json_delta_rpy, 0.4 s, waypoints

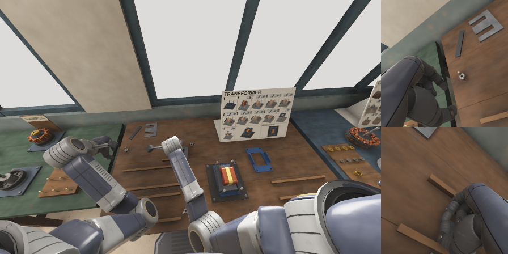R 477 51 799, -12 0 -99, 99 -1 -12, 0, tips 17 41 105, 19 50 107, 7 45 62, -10 43 56, -22 42 51. L 437 321 932, -1 0 -100, -99 -15 0, 17, tips 15 -24 124, 15 -69 125, 7 -43 74, -10 -40 66, -21 -39 59. Base. Camera 110 -7 1455, 65 -7 -76, -10 -99 0

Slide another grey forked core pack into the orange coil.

{"right": {"position": {"x": -2.3, "y": -8.4, "z": 17.7}, "rotation": {"roll": 3.5, "pitch": -1.8, "yaw": -2.0}, "grip": 0.18, "thumb": {"thumb_x": 0.1, "thumb_y": -18.7, "thumb_z": 2.0}, "index": {"index_x": -2.2, "index_y": 19.4, "index_z": 0.2}, "middle": {"middle_x": 0.0, "middle_y": -1.0, "middle_z": 8.3}, "ring": {"ring_x": 0.1, "ring_y": -3.1, "ring_z": 8.6}, "little": {"little_x": 1.0, "little_y": -3.0, "little_z": 7.2}}, "left": {"position": {"x": 0.0, "y": 0.0, "z": 0.1}, "rotation": {"roll": 0.1, "pitch": 0.0, "yaw": 0.0}, "thumb": {"thumb_x": 0.2, "thumb_y": 0.0, "thumb_z": 0.0}, "index": {"index_x": -0.1, "index_y": -0.2, "index_z": 0.0}, "middle": {"middle_x": 0.0, "middle_y": 0.0, "middle_z": 0.1}, "ring": {"ring_x": -0.1, "ring_y": -0.7, "ring_z": -0.8}, "little": {"little_x": 0.4, "little_y": -0.3, "little_z": 0.1}}}
